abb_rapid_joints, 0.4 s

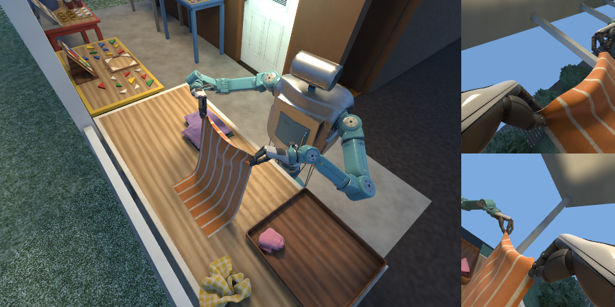R joints 57 55 -15 94 118 -60 -39, 541 -257 1211, 37 63 -68, 34 59 73, 0, tips 11 50 121, 20 37 120, 1 50 126. L joints 74 46 -49 119 39 -43 41, 572 89 1211, 62 -45 -65, -52 38 -76, 0, tips 14 -38 126, 22 -48 125, 3 -48 126. Torso joints 300. Base. Camera 1056 438 1970, -45 -45 -77, -73 68 4
T_ROB_R: MoveAbsJ [57.0,54.9,-14.8,94.1,118.2,-60.5,-39.3], vmax, fine, tool0;
T_ROB_R: g_MoveTo 0.0;
T_ROB_R: Set_thumb [11.3,49.7,121.3];
T_ROB_R: Set_index [19.6,36.6,119.9];
T_ROB_R: Set_middle [1.4,50.3,125.9];
T_ROB_L: MoveAbsJ [74.2,46.1,-48.9,119.0,39.2,-42.6,40.6], vmax, fine, tool0;
T_ROB_L: g_MoveTo 0.0;
T_ROB_L: Set_thumb [13.9,-38.0,125.5];
T_ROB_L: Set_index [21.9,-48.0,124.9];
T_ROB_L: Set_middle [3.5,-48.5,125.9];
Set_torso [299.9];
Set_base [0.0,0.0,0.0];

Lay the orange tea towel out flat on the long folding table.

T_ROB_R: MoveAbsJ [48.8,58.2,-11.3,99.4,122.6,-63.5,-42.4], vmax, fine, tool0;
T_ROB_R: Set_thumb [18.1,69.9,111.2];
T_ROB_R: Set_index [18.7,29.2,115.6];
T_ROB_R: Set_middle [5.0,39.1,120.0];
T_ROB_L: MoveAbsJ [70.3,51.7,-49.4,125.7,42.5,-41.2,39.9], vmax, fine, tool0;
T_ROB_L: Set_thumb [18.4,-66.5,113.6];
T_ROB_L: Set_index [18.9,-32.3,117.6];
T_ROB_L: Set_middle [4.8,-39.4,120.9];
